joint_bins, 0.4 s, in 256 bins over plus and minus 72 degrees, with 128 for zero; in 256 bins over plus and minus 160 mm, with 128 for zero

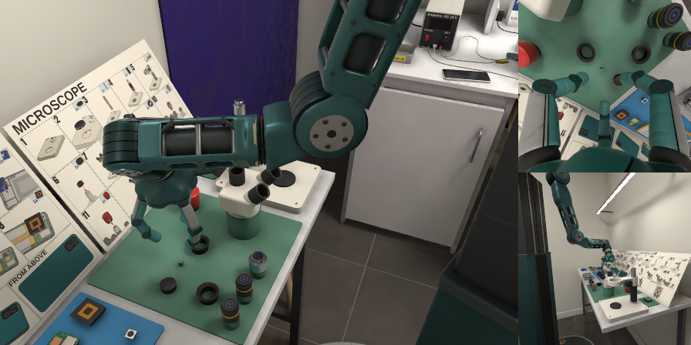R joints -45 8 79 -39 -99 -77, 354 174 103, -2 -2 -100, -49 87 -1, 55, tips 0 -36 152, 31 18 152, -31 18 152. Torso joints 843. Base. Camera -138 462 677, 55 -55 -63, -72 -69 -1

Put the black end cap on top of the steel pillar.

116 136 102 129 142 143 94 128 128 128 128 128 128 128 128 128 128 128 128 128
